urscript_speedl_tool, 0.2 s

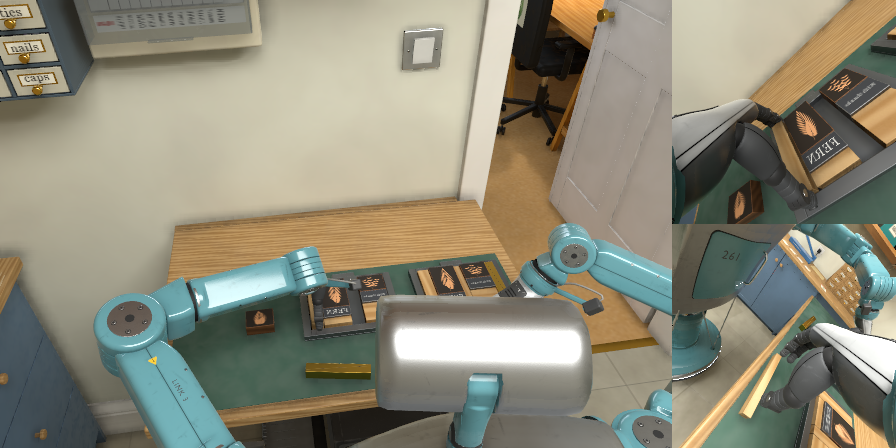R 267 775 599, 1 100 0, -98 1 -22, 64, tips 15 7 124, 21 86 125, 4 86 126. L -63 805 740, 4 100 2, 15 2 -99, 96, tips 15 19 119, 21 -111 122, 4 -111 123. Camera 1729, -2 63 77, 100 3 0

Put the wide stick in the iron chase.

speedl(in_tool([0.000, 0.000, 0.000, 0.00, 0.00, 0.00]), a=5) # right
rq_move(85) # right
set_thumb([0.000, 0.000, 0.000]) # right
set_index([0.000, 0.000, 0.000]) # right
set_middle([0.000, 0.000, 0.000]) # right
speedl(in_tool([0.000, -0.001, 0.004, 0.00, 0.00, 0.00]), a=5) # left
rq_move(0) # left
set_thumb([0.000, -0.005, 0.002]) # left
set_index([-0.003, 0.006, 0.001]) # left
set_middle([0.000, 0.000, 0.000]) # left
